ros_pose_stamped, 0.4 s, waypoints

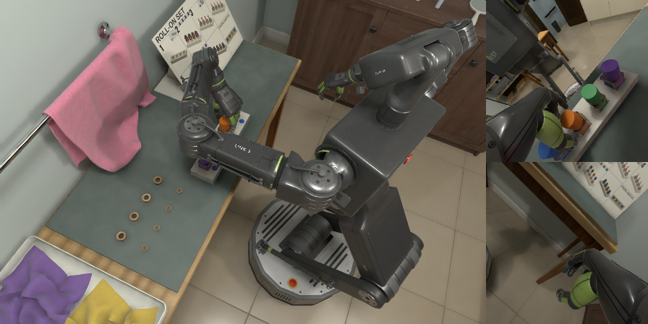R 317 -382 716, 0 0 -100, 87 49 0, 33, tips 15 23 124, 23 71 125, 6 71 125, -10 41 66, -21 39 60. L 438 118 889, 1 0 -100, 100 1 1, 34, tips 15 -13 124, 15 -81 126, 6 -43 74, -10 -41 64, -22 -39 58. Base. Camera -45 611 1836, 31 -39 -87, -71 -70 6
right_pose: {position: {x: 0.3172, y: -0.3820, z: 0.7164}, orientation: {x: -0.503, y: -0.864, z: -0.002, w: 0.001}}
right_gripper: {position: 0.0329}
right_thumb: {thumb_x: 0.0151, thumb_y: 0.0229, thumb_z: 0.1244}
right_index: {index_x: 0.0234, index_y: 0.0707, index_z: 0.1251}
right_middle: {middle_x: 0.0063, middle_y: 0.0708, middle_z: 0.1250}
right_ring: {ring_x: -0.0097, ring_y: 0.0406, ring_z: 0.0657}
right_little: {little_x: -0.0213, little_y: 0.0392, little_z: 0.0596}
left_pose: {position: {x: 0.4381, y: 0.1184, z: 0.8891}, orientation: {x: 0.703, y: 0.711, z: 0.002, w: 0.003}}
left_gripper: {position: 0.0338}
left_thumb: {thumb_x: 0.0152, thumb_y: -0.0131, thumb_z: 0.1242}
left_index: {index_x: 0.0153, index_y: -0.0805, index_z: 0.1255}
left_middle: {middle_x: 0.0058, middle_y: -0.0432, middle_z: 0.0740}
left_ring: {ring_x: -0.0099, ring_y: -0.0407, ring_z: 0.0641}
left_little: {little_x: -0.0219, little_y: -0.0394, little_z: 0.0581}
base: {forward: 0.0000, left: 0.0000, turn_left: 0.000}

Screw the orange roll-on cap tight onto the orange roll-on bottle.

right_pose: {position: {x: 0.3172, y: -0.3821, z: 0.7163}, orientation: {x: -0.503, y: -0.864, z: -0.002, w: 0.001}}
right_thumb: {thumb_x: 0.0152, thumb_y: 0.0227, thumb_z: 0.1244}
right_index: {index_x: 0.0236, index_y: 0.0704, index_z: 0.1250}
right_middle: {middle_x: 0.0063, middle_y: 0.0711, middle_z: 0.1258}
right_ring: {ring_x: -0.0097, ring_y: 0.0406, ring_z: 0.0655}
right_little: {little_x: -0.0211, little_y: 0.0386, little_z: 0.0593}
left_pose: {position: {x: 0.4376, y: 0.1180, z: 0.9112}, orientation: {x: 0.703, y: 0.711, z: 0.002, w: 0.003}}
left_gripper: {position: 0.0341}
left_thumb: {thumb_x: 0.0157, thumb_y: -0.0128, thumb_z: 0.1241}
left_index: {index_x: 0.0153, index_y: -0.0804, index_z: 0.1255}
left_middle: {middle_x: 0.0058, middle_y: -0.0433, middle_z: 0.0743}
left_ring: {ring_x: -0.0099, ring_y: -0.0397, ring_z: 0.0661}
left_little: {little_x: -0.0209, little_y: -0.0394, little_z: 0.0601}
base: {forward: -0.0001, left: 0.0000, turn_left: 0.000}
